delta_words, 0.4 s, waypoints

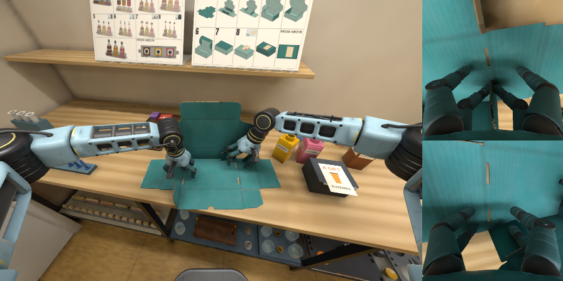R 110 465 372, -31 95 0, -95 -31 -1, 58, tips 18 -37 131, 19 37 131, -19 37 131, -19 -37 132. L -114 478 335, 2 99 12, -99 0 14, 77, tips 19 48 131, 19 -45 131, -19 -7 130, -19 7 130. Base. Head 0 43. Camera 497, 0 68 73, 100 0 0

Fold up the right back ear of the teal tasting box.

R right 60 up 10 near 90 tipleft 11 close 1i500500500m500500500r500500500 L left 1 down 14 tipaway 0 open 1t500501501i500499501m500508497r500491496 B500500500
